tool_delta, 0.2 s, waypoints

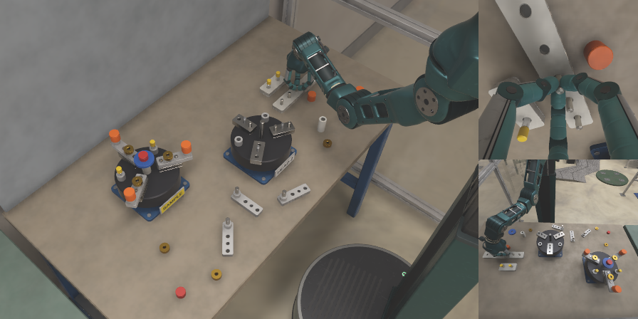R 208 1182 1210, -1 100 0, -6 0 -100, 3, tips 0 -8 151, 10 6 152, -9 5 152. Camera 1221, 1 80 60, 100 -1 0

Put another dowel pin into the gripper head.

R500500486500500500512t500519488i475486481m526485480
